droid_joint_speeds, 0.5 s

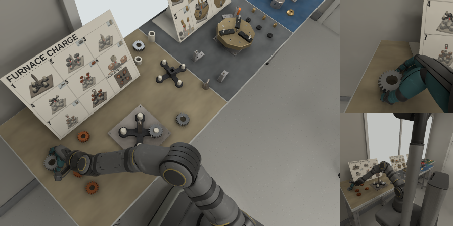R joints 15 54 33 87 50 -16 -18, 669 136 12, 32 56 -76, 87 -50 0, 36, tips 13 6 105, 13 72 106, 5 37 62. Torso joints 529. Base. Camera 290 110 912, 14 -39 -91, -83 -55 10

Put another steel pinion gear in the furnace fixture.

[0.08, -0.28, 0.02, 0.30, 0.12, -0.11, 0.09, 0.77, 0.002, 0.043, -0.006, 0.004, -0.042, -0.008, 0.000, 0.000, -0.011, 0.000, 0.000, 0.000, 0.000]
